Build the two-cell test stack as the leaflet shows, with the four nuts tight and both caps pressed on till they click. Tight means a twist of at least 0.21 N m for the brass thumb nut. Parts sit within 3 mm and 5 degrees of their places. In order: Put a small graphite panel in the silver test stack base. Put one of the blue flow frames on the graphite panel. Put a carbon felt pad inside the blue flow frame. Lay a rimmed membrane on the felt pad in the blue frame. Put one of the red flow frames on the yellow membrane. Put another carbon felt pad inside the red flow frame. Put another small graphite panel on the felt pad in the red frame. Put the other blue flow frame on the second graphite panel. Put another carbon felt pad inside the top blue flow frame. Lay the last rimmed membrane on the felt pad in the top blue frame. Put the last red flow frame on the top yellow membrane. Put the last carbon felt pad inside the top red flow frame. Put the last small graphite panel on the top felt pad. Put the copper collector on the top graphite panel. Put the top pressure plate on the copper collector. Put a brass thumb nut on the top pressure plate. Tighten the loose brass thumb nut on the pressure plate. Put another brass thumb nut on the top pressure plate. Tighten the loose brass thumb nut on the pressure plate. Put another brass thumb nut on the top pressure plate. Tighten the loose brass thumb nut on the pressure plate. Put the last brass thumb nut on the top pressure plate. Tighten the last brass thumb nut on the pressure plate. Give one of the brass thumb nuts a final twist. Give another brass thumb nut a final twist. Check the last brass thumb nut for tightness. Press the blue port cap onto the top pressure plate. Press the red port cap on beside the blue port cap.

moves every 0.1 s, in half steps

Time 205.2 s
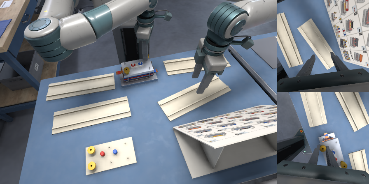C555 R503625390500600500466500406026e433562343 L554622342500600500502500400068e624561388

R499498501500642500500e497490500
R497498500500642500500
R497498500500642500500
R497498500500644500500
R497498500500644500500
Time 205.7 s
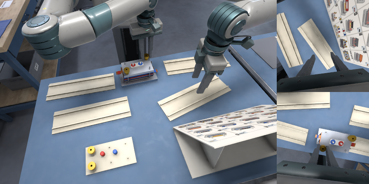C555 R503626390500600500401500484026e433560343 L554622342500600500502500400068e624561388

R497498500500642500500
R497498500500642500500
R497498500500642500500e499484501
R497498500500642500500
R496498501500642500500
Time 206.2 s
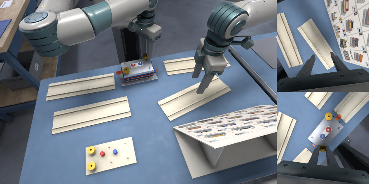C555 R503626390500600500438500578026e433557343 L554622342500600500502500400068e624561388

R496498501500642500500
R496496501500644500500
R497496503500644500500
R497496503500642500500
R497496503500642500500
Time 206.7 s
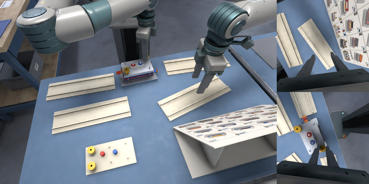C555 R503626389500600500538500592026e433555343 L554622342500600500502500400068e624561388

R498496504500642500500
R498496504500642500500
R498496504500642500500
R498496504501642499500
R498496504501642499500e496482501
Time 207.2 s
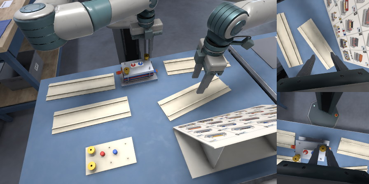C555 R503626389500600500599500512026e433552343 L554622342500600500502500400068e624561388

R498498504501642499500
R498498504500600500514
R497498503500512500508
R497498503500428500500
R496498501500378500500
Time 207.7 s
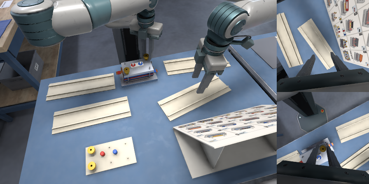C555 R503626390500600500595500468034e433550343 L554622342500600500502500400068e624561388

R496498501500362500500
R499498501500358500500
R499498501500358500500
R499498501500358500500
R499498501500358500500
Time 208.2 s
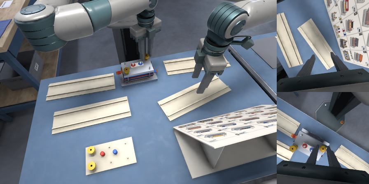C555 R503625389500600500575500566034e433554343 L554622342500600500502500400068e624561388

R500498503500358500500
R500498503500358500500
R500498503500358500500e499508499
R499498501500358500500
R499498501500358500500
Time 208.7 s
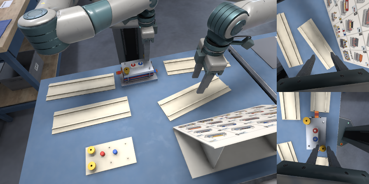C555 R503625389500600500479500598034e433556343 L554622342500600500502500400068e624561388

R499500501500358500500
R499500501500358500500
R497498503500358500500
R497498503500358500500
R497498503500358500500
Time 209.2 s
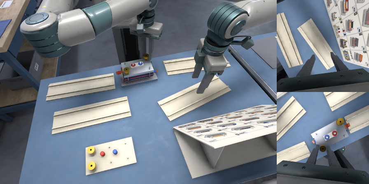C555 R503625390500600500405500530034e433559343 L554622342500600500502500400068e624561388

R499498501500358500500
R499500501500358500500
R499500501500358500500
R497500500500358500500
R497498500500356500500
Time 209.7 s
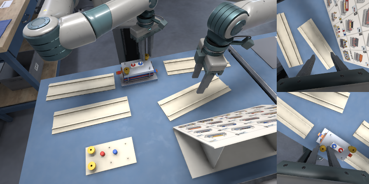C555 R503626389500600500427500431034e433561342 L554622342500600500502500400068e624561388

R499498501500356500500
R499498501499358499500e501504501
R500498503499358499500
R500498503499368499500
R500498503499410501500
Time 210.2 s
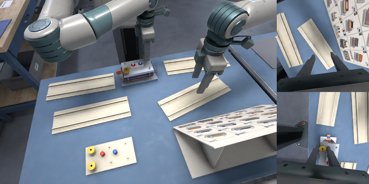C555 R503625389501600500524500403034e433563342 L554622342500600500502500400068e624561388

R499498501499454501500
hold
hold
hold
R497500503500508500466
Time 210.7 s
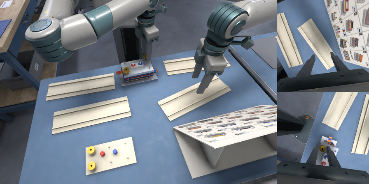C555 R503625389500600500543500410034e433563343 L554622342500600500502500400068e624561388

R497500503500548500500
R497500500499592499500
R497498500499626499500
R499498501499638499500
R499498501500642500500
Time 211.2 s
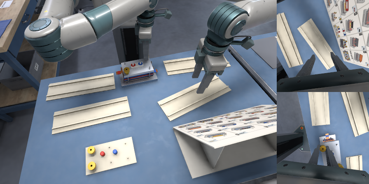C555 R503625390500600500480500402025e433562343 L554622342500600500502500400068e624561388

R499498501500642500500
R497498500500642500500e499484501
R497498500500642500500
R497498500500642500500
R499498501500644500500
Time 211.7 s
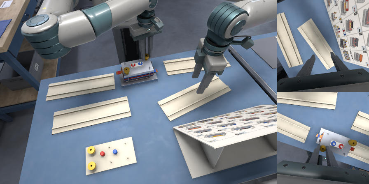C555 R503625390500600500405500469025e433559343 L554622342500600500502500400068e624561388

R497498503500644500500
R497498503500642500500
R497498503500642500500
R499498501500642500500
R500498503500642500500
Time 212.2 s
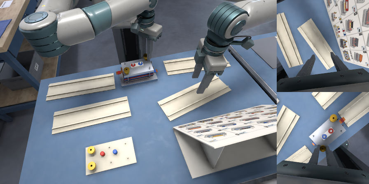C555 R503625390500600500427500568025e433557343 L554622342500600500502500400068e624561388

R500498503500642500500
R500498503500642500500
R500498503500642500500
R500498503500642500500
R499498501500644500500
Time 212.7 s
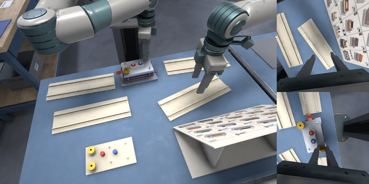C555 R503626389500600500523500597025e433555343 L554622342500600500502500400068e624561388

R499498501500644500500
R499498501500642500500e499484501
R499496501500642500500
R500496500500642500500
R501498501500644500500
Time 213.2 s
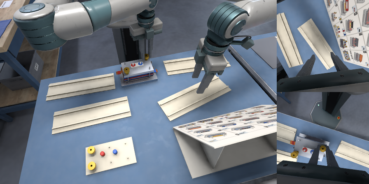C555 R503626389500600500596500527025e433552343 L554622342500600500502500400068e624561388

R500498503500644500500
R500498503500640500514
R500498503500574500509
R499500501500484500500
R497500500500408500500
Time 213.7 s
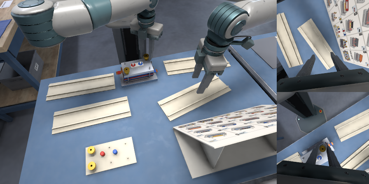C555 R503626390500600500591500458034e433550343 L554622342500600500502500400068e624561388

R497498500500372500500
R497498500499360499500
R497498503499358499500
R497498503500356500500
R498498504500358500500e500506500
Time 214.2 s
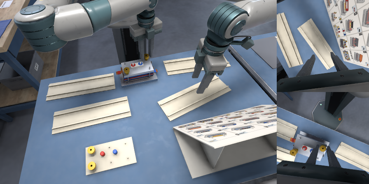C555 R503626389500600500584500554034e433554343 L554622342500600500502500400068e624561388

R498498504500358500500
R498498504500358500500
R498498504500358500500
R499498501500358500500
R497498500499358499500
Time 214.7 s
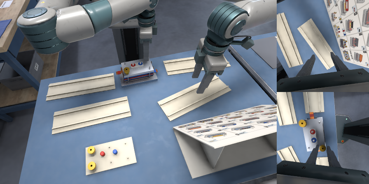C555 R503625390500600500494500600034e433555343 L554622342500600500502500400068e624561388

R496498501500358500500
R497498503500358500500
R497498503500358500500
R499498501500358500500
R499498501500358500500
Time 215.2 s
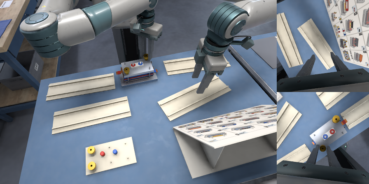C555 R503625390500600500410500544034e433558343 L554622342500600500502500400068e624561388

R499498501500358500500
R499498501500358500500
R499500501500358500500e500506500
R499500501500358500500
R499500501499358499500
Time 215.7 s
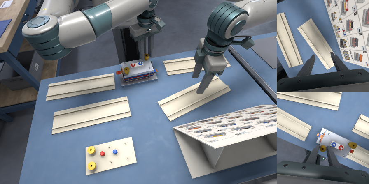C555 R503625390500600500418500443034e433560343 L554622342500600500502500400068e624561388

R497500503499358499500
R497498503499358499500
R499498501499358501500
R499498501499358501500
R500500503500400500466
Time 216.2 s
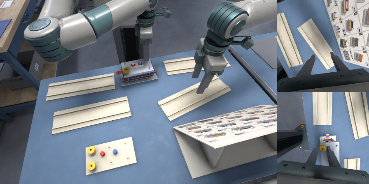C555 R503625389500600500510500400034e433562343 L554622342500600500502500400068e624561388

R499500501500486500500
R499500501500570500500
R499500501500618500500
R499500501499636499500
R499500501500638500500
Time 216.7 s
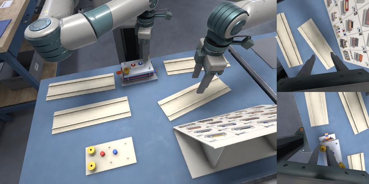C555 R503625390500600500474500403027e433562343 L554622342500600500502500400068e624561388

R499498501500640500500
R499498501500640500500
R499498501500640500500e497488500
R499498501500640500500
R499498501500640500500
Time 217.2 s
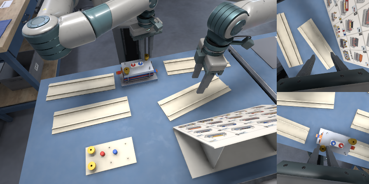C555 R503626390500600500404500473027e433560343 L554622342500600500502500400068e624561388

R499498501500640500500
R499498501500640500500
R497498503500640500500
R498498504500640500500
R498498504500640500500
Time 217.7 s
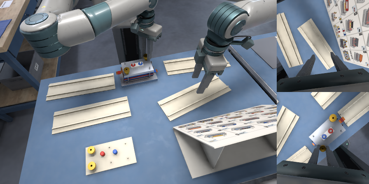C555 R503626390500600500428500569027e433558343 L554622342500600500502500400068e624561388

R500498503500640500500e501486501
R500498503500640500500
R500498503500640500500
R500498503500640500500
R499498501500640500500
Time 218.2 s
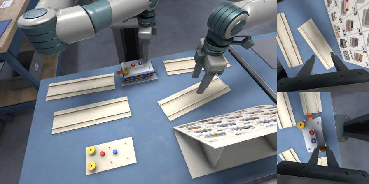C555 R504626389500600500522500597026e433555343 L554622342500600500502500400068e624561388

R497498503500640500500
R497498503500640500500
R497498503500642500500
R496498504500642500500e496482501
R496498504500628500500
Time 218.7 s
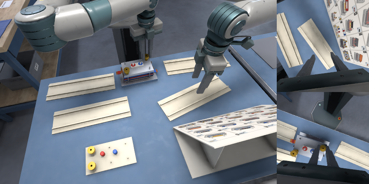C555 R503626389500600500595500531025e433553343 L554622342500600500502500400068e624561388

R496498504500586500500
R497498503500544500500
hold
hold
hold
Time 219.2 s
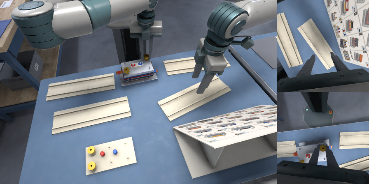C555 R503626389500600500600500495025e433551343 L554622342500600500502500400068e624561388

R498498504500504500515
R498498504500504500512
hold
hold
hold
R496480498
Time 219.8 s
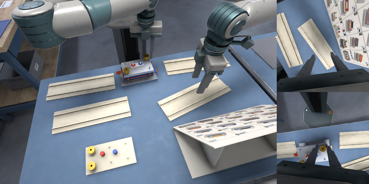C555 R503626389500600500600500493037e433551343 L554622342500600500502500400068e624561388

R495456494500498500509
R482440471500490500500
R465442440500482500500
R449464411500476500500
R442492391500472500500
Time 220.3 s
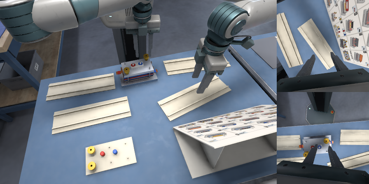C555 R499616381500600500600500502046e423546343 L554622342500600500502500400068e624561388

R438514384500470500500
R439520382500468500500
R438520384497468500500
R434520385497468500500
R432518383497470500500
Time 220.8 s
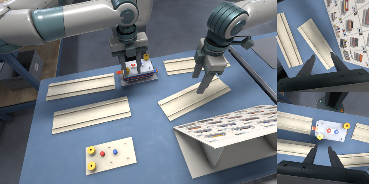C555 R486620355500600501597500525046e402553343 L554622342500600500502500400068e624561388

R434518382497470500500
R432518380497468500500
R430520380499468501500
R431520382499468501500
R435518383499470501500
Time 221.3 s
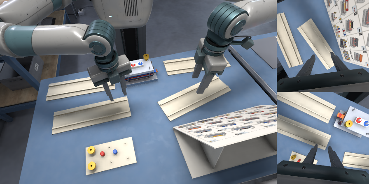C555 R472624329500600501588500547046e388558345 L554622342500600500502500400068e624561388

R436520385497470500500
R436524385497468500500
R436526385499468499500
R438526386499468499500e501514499
R440524389497470500500
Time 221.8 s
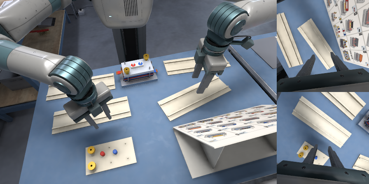C555 R458630304500600501575499566046e384562346 L554622342500600500502500400068e624561388

R446526392497470500500
R454530410497474500500
R464532430497480500500
R475524458497488500500
hold
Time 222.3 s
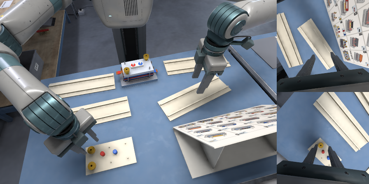C555 R449636285500600501563499578046e387565345 L554622342500600500502500400068e624561388

hold
R500498500497498500500
hold
hold
R496518498
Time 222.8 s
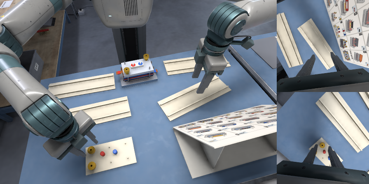C555 R448636284500600500561500579046e388565345 L554622342500600500502500400068e624561388

R493538498
R490552498
R493550498
R494532500
R497516503
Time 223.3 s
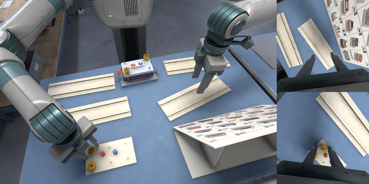C555 R447646283500600500561500579046e388570345 L554622342500600500502500400068e624561388

hold
hold
hold
R500496503
R500494503500500500460
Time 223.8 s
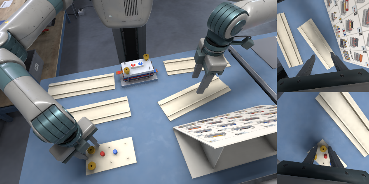C555 R447646284500600500561500579044e388571345 L554622342500600500502500400068e624561388

R500492503500500500460
R500494503500500500471
hold
R500494503
R500474503
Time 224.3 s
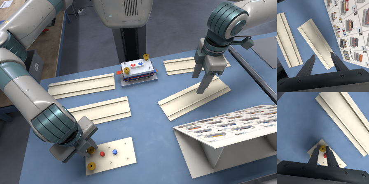C555 R448645284500600500561500579027e388570345 L554622342500600500502500400068e624561388

R502454509500496500500
R513444523500476500500
R525450542500452500500
R538458560500424500500
R546464572501408501500
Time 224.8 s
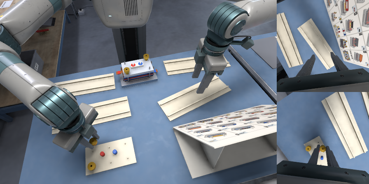C555 R453635291500600499534501594027e386565345 L554622342500600500502500400068e624561388

R548468580501398501500
R550468582503394500500
R551468583501392499500
R551470583501394499500
R550474585501394499500
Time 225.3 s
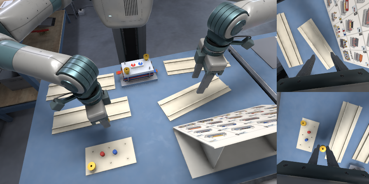C555 R464629308500600499457501590027e386562345 L554622342500600500502500400068e624561388

R550474585501394501500
R550474585501392501500
R551470586501392501500e529484493
R551470586503394500500e532482493
R552470585501394499500e539484492
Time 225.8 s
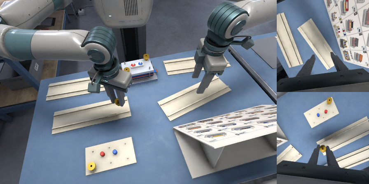C555 R475623326500600499405500532027e391558344 L554622342500600500502500400068e624561388

R554470583501394499500e541484492
R554468581500394500500
R555468582500394500500
R557470584500394500500
R555472585500392500500
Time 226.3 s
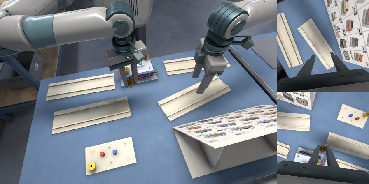C555 R487617344500600499411500454027e401555343 L554622342500600500502500400068e624561388

R554476586501392501500
R554474586501392501500
R554472583501394501500
R555470582501394499500
R554472581501396499500
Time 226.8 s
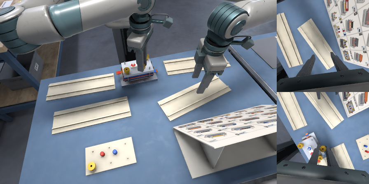C555 R499612361500600500471500404026e416553342 L554622342500600500502500400068e624561388

R547488576500404500500
R541506566500418500500
R527528548500442500500
R515542532501464499500
R505548517501482499500
